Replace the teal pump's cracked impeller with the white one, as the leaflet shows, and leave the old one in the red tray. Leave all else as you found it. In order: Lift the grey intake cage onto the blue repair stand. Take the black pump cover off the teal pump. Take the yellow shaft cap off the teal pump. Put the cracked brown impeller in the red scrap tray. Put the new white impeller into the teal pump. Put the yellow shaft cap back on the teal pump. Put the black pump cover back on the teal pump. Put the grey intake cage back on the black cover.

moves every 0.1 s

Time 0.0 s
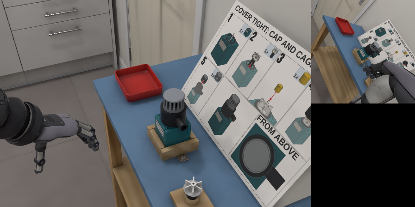C540 R460620354502600503578497562081t513490603i518589604m503589605r489590602e406543398

R499499501
hold
Ri501500500r500491501
Rm501500500r500464495
Ri502500500m502500500r502446473
Rr502455456
Rr502478459
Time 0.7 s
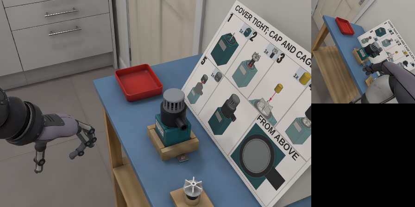C540 R460620354502600503578497562081t513490603i519589604m505589605r491538580e406543398

Rr501496477
hold
Rr500500497
hold
R501501503501501500500
R503504506502502501500e500499498
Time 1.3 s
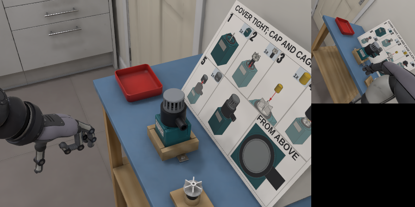C540 R460620354502600503578497562081t513489603i520589604m505589605r491534555e406543398

R505507512503503503500e500499497
R508510518504504504500e500498496
R511512524506505505500e500497495
R513515531507506506500e500497494
R515516539509507507500e499496493
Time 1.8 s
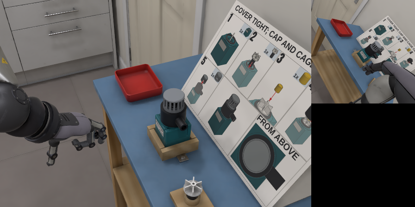C540 R464625362496599510582497557081t513489603i520589604m505589605r491534555e406542396

R516516548510509507500e498496493
R517513557512510508500e497495492
R516510565513511508500e497494492
R515505574514511508500e497493491
R513500583516512508500e496493490
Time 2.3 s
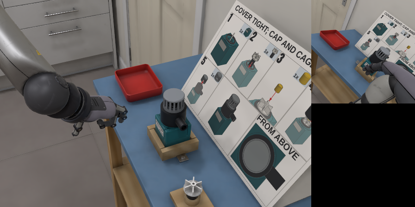C540 R470631384488596526589499546081t513489603i520589604m505589605r491534555e405540394

R509496589514510506500e495493491
R502498590507505501500e494494495
R492503587497499494500e492495501
R482506582489494488500e491496505
R476506575483492484500e489496508
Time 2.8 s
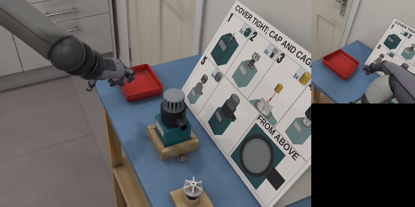C540 R471633425490593535592496539081t513489603i520589604m505589605r491534555e402538393

R473502564479492482500e489496509
R471498553477493481500e488496510
R468494544475493481500e488496510
R463490538474494482500e487497510
R458486532474494483500e487497510
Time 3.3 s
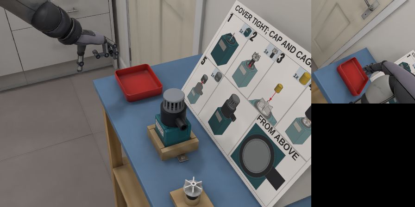C540 R461631446513599501585488552081t513489603i520589604m505589605r491534555e397536397

R453483526474494484500e486497509
R448482522475494487500e490498507
R442487524483494494500e502503503
R440493529494494503500e518508496
R443494532504495510500e531513490
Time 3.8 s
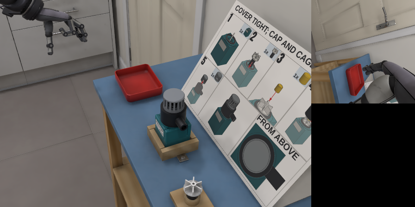C540 R440623457528592474578494562081t513489603i520589604m505589605r491534555e395537399

R450490530510496513500e535516487
R459483526512498513500e534517485
R466478521512499512500e530517485
R473475516511500511500e526516486
R479475512510501510500e522515487
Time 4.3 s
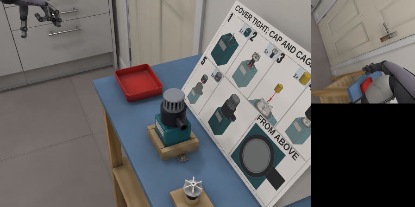C540 R422618469512599490576497564081t513489603i520589604m505589605r491534555e408543394

R485476508509501508500e519513488
R490478506508502506500e515511490
R493482504506502504500e512509492
R495486502505501503500e508507494
R497491501503501502500e506505495
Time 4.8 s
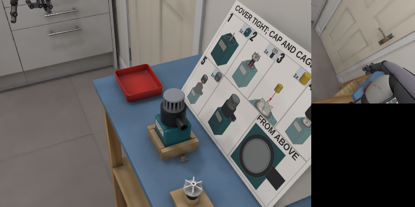C540 R417610472503600501578497562081t513489603i520589604m505589605r491534555e414548389

Re503502497
hold
hold
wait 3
R498499501
hold
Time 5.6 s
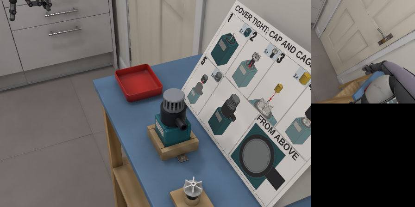C540 R417609472502600502579497562081t513489603i520589604m505589605r491534555e415548389

hold
hold
R499500500
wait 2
B502496497
B507488493
B513477487
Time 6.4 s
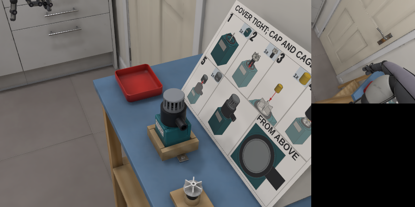C540 R418609471503600502579496561081t513489603i520589604m505589605r491534555e417548387

B518467481
B522459476
B526452472
B529446469
B531442466
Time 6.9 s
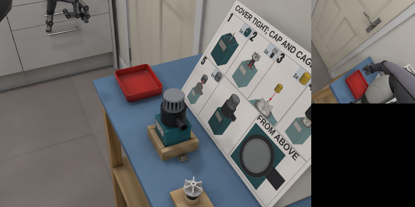C540 R445609455503600502584496555081t513489603i520589604m505589605r491534555e439548369

B532440465
B532439464
B531439464
B530441466
B529446469
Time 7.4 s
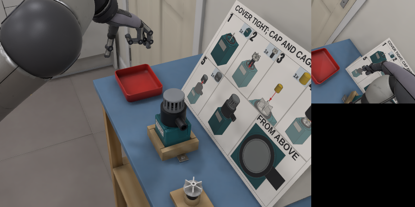C540 R488609421503600502590497543081t513489603i520589604m505589605r491534555e468548340

B526453472
B522460476
B517468481
B512477487
B507487492
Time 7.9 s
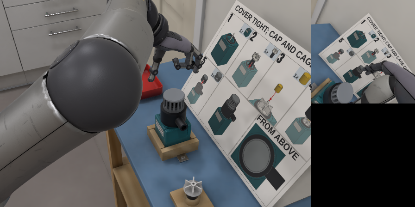C540 R511609399503600502594497535081t513489603i520589604m505589605r491534555e484548320

hold
hold
hold
hold
hold
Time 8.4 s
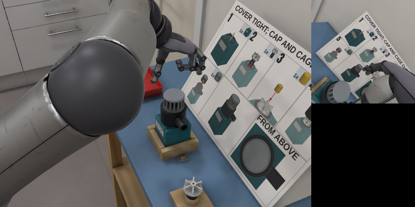C540 R511609398503600502594497535081t513489603i520589604m505589605r491534555e484548319

R499509500t500505501i500492501m500495500
R497518501
R496529502t500504501m500495500
R497533501t500506500i500497500m500495500
R497531501m500495500e507509507
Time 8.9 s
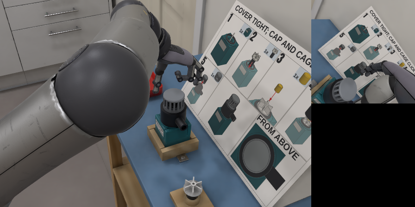C540 R511617398503600502594497535075t513495604i520581605m505584605r491534555e486550321

R497526501t500512502i500495501m500495501r500500499e507509506
R498518502t500501500i500499500m500498500r501500500
R498513501r500500501
Ri500502499r500500501
hold
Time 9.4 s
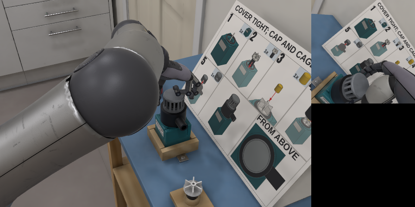C540 R510625398503600502594497535067t513500605i520579605m505580605r492534556e488552323

Ri500501500
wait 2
Rt500508500i500490500m500492500
Rt500512500i500488500m500488500
Rt500512500i500489500m500488500
R500500501t500511500i500488500m500488500
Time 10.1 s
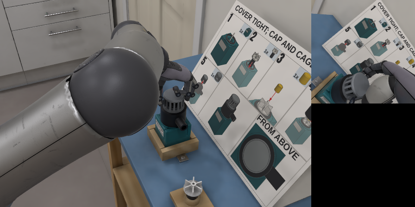C540 R510625398503600502594497535048t513508605i520569605m505570605r492534556e488552323

Rt500511500i500495500m500493500
Rt500504500i500498500m500498500r500500499
Rt501518497i499493499m500493498r500500498
Rt503531491i499486497m500486495r500500497
R499497500t503534489i498483496m500484494
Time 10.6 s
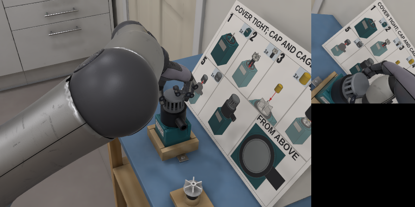C540 R510625398503600502594497535040t513513605i520566605m505566605r492534554e488553323

R499491501t503535488i498480496m500481494r500500498
R499485501r500500498
R499481501r500500498
R498485500t503535488r500500498
Rt503534488i498480495m499481494r500500498
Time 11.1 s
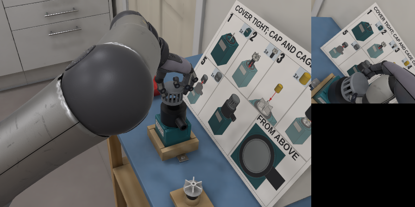C540 R510620399503600502594496535034t513517604i520564605m505563605r492534551e486551322

Rt503532489m499482495r500500498
R499499501t503530490i498482496m500483495r500501498
Rt502529490m500484495r500501498
Rt502527491i498484496m500485495
R495499504t501525493i498485497m500486496r500501499
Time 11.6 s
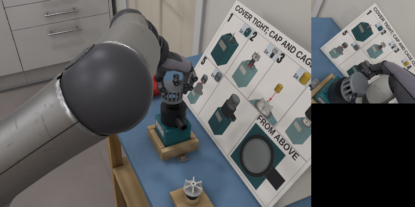C540 R510620399503600502594497535034t513516604i520564606m504562605r492535548e486550322

R489499510t501524493m501487496r500501499
R480499519t501523494i498486497m501488496
R472500527r500501499e494498528
R466502534t501523494i498487497e492499536
R462506538e490501542
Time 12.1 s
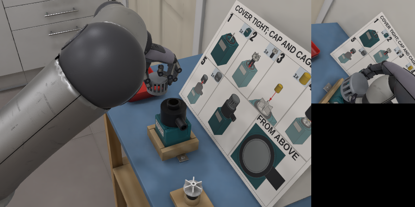C540 R501620408503600502594497535035t513515604i520563605m505562605r492536547e484549330

R463517536t502525493i498486497m500487496e490504544
R470534529t502528492i498485497m499486496e493511541
R481548519t502530491i498484496m499485495e498518535
R491557509t503530490e503523528
R497557503e505524523
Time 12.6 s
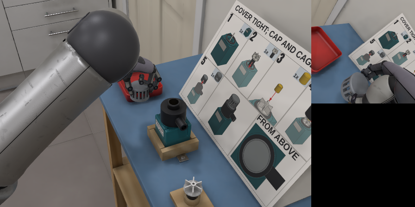C540 R491637418503600501594497535034t513516604i520563605m504562605r492536547e482554347

R499553501t502529491e506524519
R499543500
R499533500
R500523500t502527492i498485497m501487496
R499517500
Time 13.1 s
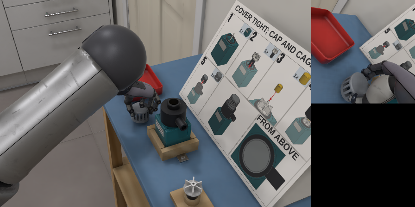C540 R491654419503600501594497535034t513516604i520563605m504562605r492536547e484563354

R499510500t502525493i498486497
Rm500488496
Rt502524493i498487497
Rt502523494
hold
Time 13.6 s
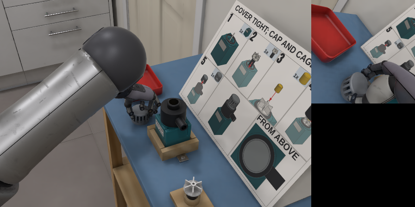C540 R491655419503600502594496535034t514516604i520563605m505562605r492536547e484564355

Rt501525493i498486497m500488496
Rt500522495i498489498m500491497r500500501
R499500500t499505501i499502501m501504500r500499504
R499498500t499485501i500515501m501519501r500500505
R499497500t499480500i500521500m501523500r500498507
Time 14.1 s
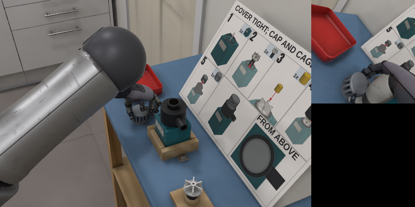C540 R491655419503600502594496535049t513510606i520571607m505572606r492536551e484564355

R500491500t499475498i500520499m500521500r500498506
R500482500500501500500t500486498i500511498m500510499r500499503
R499468500500505500500t500495499i500503499m500503500r500499502e497486492
R499455501500509500500e494481491
R499444500500514500500i500501499e490477490
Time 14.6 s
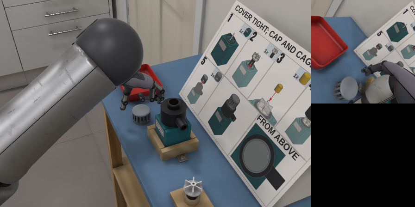C540 R491644419503600502596496528080t513492604i520583606m505586605r492533556e483559352

R501438499500517500500e487476491
R505442494500520500500e488478490
R512451487500522500500e492482489
R520466479499523500500e497487488
R526481473499523500500e502492486
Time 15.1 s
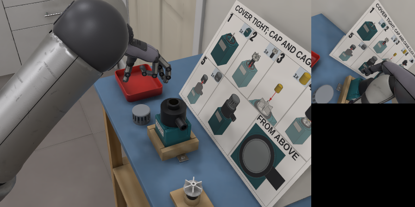C540 R493624415503600501600497502079t513493604i520582606m505586605r492533556e479551348

R531492469499523500500e505497485
R533498467500523500500e507499484
R531504468500522500500e508502486
R526513473500520500500e508506493
R517522481499517500500e508510501
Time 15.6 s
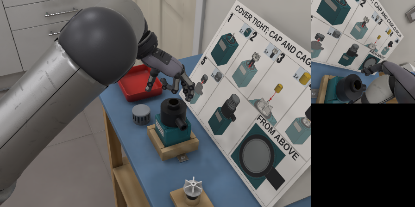C540 R505624401503600500594497466079t513493604i520582606m505586605r492533556e482550341

R509528490499512500500
R503526497500508499500
R499521500
R498513501500502499500
R498506500500501500500
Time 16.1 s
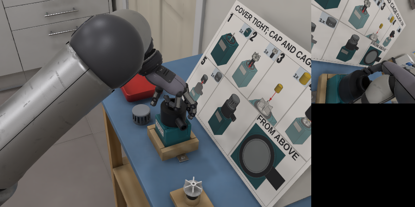C540 R506633400504600499590496457079t513493604i520582606m505586605r492533556e484554345

R499502500
Ri500504499
Ri500505498
Ri500504498
Rt500509500i500495499m500492500
Rt500513500i500492499m500489499
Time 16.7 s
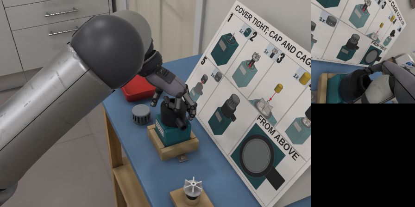C540 R506634400503600499590497457077t513494605i520583606m505585606r492533556e484555345

Ri500492499m500489500
Rt500510500i500491500m500488500
Rt500501500i500497500m500495500
Rt500508500i500496500r500501499
Rt501522498i500491500m500492499r500500498
Rt502535492i499484499m500485497r500500497
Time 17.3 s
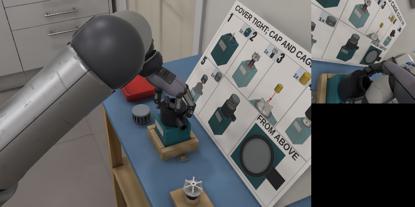C540 R506634400503600499590497457054t513507605i520574605m505574605r492534555e484555345

R499499501500498500500t502535492i499483499m500483497
R499499500500493500500t502536491i498480498m500480496r500500498
R500499500500488500500r500500498
R500499500500483500500i499479498r500500498e504497486
R499499500500478500500t500535490r500500498
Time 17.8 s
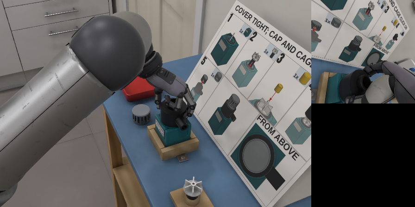C540 R507634399503600499593497465052t515509605i519574605m505573605r492534552e484554342

R499498501500473500500
R500498502500468500500t497536490r500500498e507497474
R500498502500465499500
R499498502500462499500t495536490r500501498
R499498501500461500500e509503466
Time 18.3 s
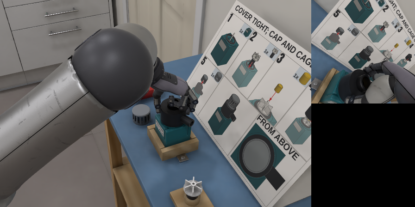C540 R509634398503600500599496511052t514508605i520573605m505573605r492534549e487553332

R499498501500462500500
R499498500500463500500
R499498499501463500500t504536490i498481498r500501499
R500498500501463500500e509512469
R500498500500462500500
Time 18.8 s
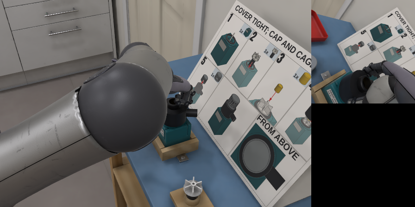C540 R512633399502600503578497562052t510508605i521573605m506573605r492535548e490556319

R500498500500462500500
R500498501500463500500e508518480
R500498501500463500500t505536491r500501499
R500498501500463500500
R500498501500462500500e513533489
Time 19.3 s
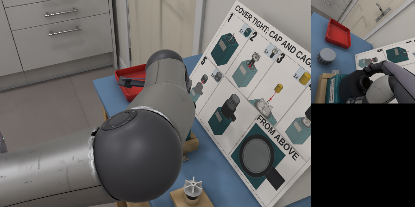C540 R514633401500600503534497594052t512508605i520573605m505573605r492536547e494564310

R500498501500462499500
R499497501500462499500
R499497501500462499500
R499497501500462500500
R499497501501462500500e508526517
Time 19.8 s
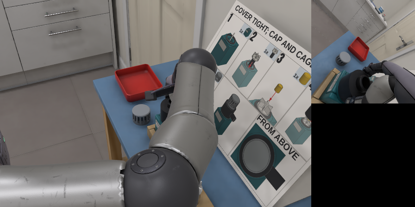C540 R515633404499600503479497598052t513508605i520573605m505572605r492536546e498577310

R499497502501462500500
R499498502500463500500
R498498502500463500500
R498498502500463500500
R498498501500462499500
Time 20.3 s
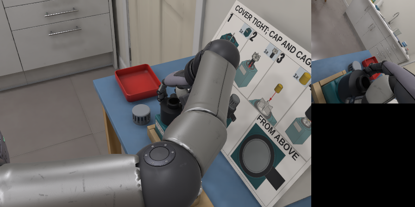C540 R514633407497600502431496572052t514508605i520573606m505572606r492536546e500584321

R498498501500462499500
R498498501500462499500e495506537
R498498501500466500500
R498498501500471500500
R499496501500480500500
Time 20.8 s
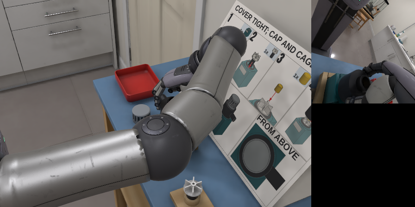C540 R512632408496600501404496528052t514508605i521573605m505572605r492536546e499587336

R499494500499489499500
R499490500
R499487499
R499488500
R499492500500500500500
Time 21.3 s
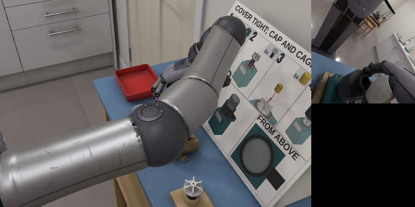C540 R511629409497600500402497518052t514508605i521573605m505572605r492536546e498585339

hold
R499498500
Rt501537490
hold
hold
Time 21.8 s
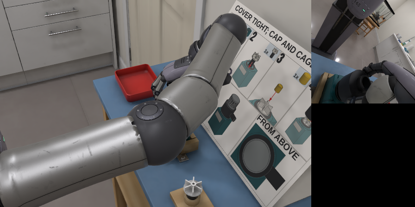C540 R511628409496600500402496518052t512508605i521573605m505572605r492536546e498584339

R500490499500505500500
R503482495500511500500
R512481483500518500500
R523488470500522500500e507497459
R533494458500526500500e508501451
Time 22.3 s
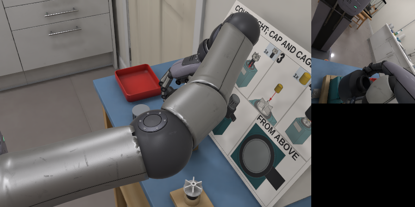C540 R517623402497600501408496538052t512508605i521573606m505572605r492536546e499582332

R538499452500529500500t504537490i497481498m500482496
R538509453500531500500
R534521459500532500500
R524539473500530500500
R514553486500528500500
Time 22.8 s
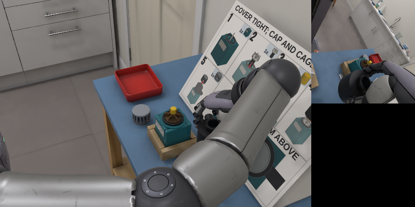C540 R533631383497600503434496575052t513508605i520573605m505572605r492536546e500585310

R506558496500523500500e499524478
R502553500500519500500e498524483
R499542500500513499500
R498531500500508499500
R498521500
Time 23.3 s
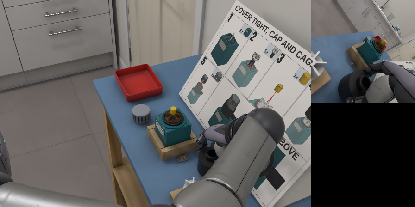C540 R535651381498600503453496588052t513508605i520573605m505572605r492536546e499593303

R499514501
R499507501
R499503501
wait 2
R499500501t501520498i499490500m500491499
R499499501t499500500i500500501m500499500
R499497501t500498500i500502500m500501500
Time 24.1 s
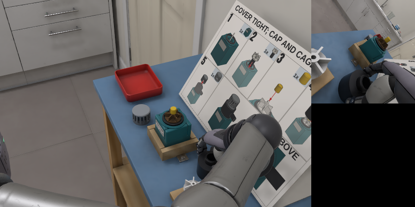C540 R535654381498600503453496588054t513507605i520574606m505573606r492536546e499595303

R499494500t500498500i500503500m500503500
R499486500500502500500t500497500i500504500m500504500
R498477501500505500500t500491499i500507500m500508500r500499502
R498470501500512500500t500486499i500510500m500514500r500499504
R499467500500520500500t500489499m500509499r500499504
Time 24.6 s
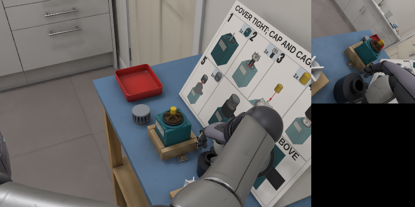C540 R535649381498600503456496590067t513500604i520580606m505579606r492536547e499591302

R500464500500528500500t500495500r500499505
R499462500500532500500m500499500r500499504
R497462502500534500500i500499500r500499504e490477480
R495464504500534500500r500499503e490477484
R493469508500534500500t500501500e491477489
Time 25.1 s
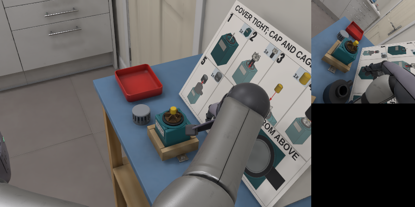C540 R535632379500600503502497600080t513492604i520585605m505585606r492534554e495581293

R490474511501535500500
R486480514501535500500
R483485517500535500500
R480491521500534501500
R479495524500535501500e497472525
